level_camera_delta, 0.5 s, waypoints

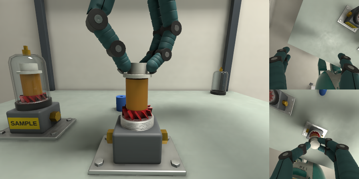R 2 -1 172, 0 100 0, 90 0 44, 17, tips 0 -17 144, 12 17 146, -12 16 146. L -309 -18 57, 0 100 0, 91 0 41, 126, tips 0 75 145, 12 -74 147, -12 -74 147. Base. Head -24 12. Camera 136, 0 21 98, 100 0 0

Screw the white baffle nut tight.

R500500502500622500486t500521490i500484494m500483493 L500500500 B500500500
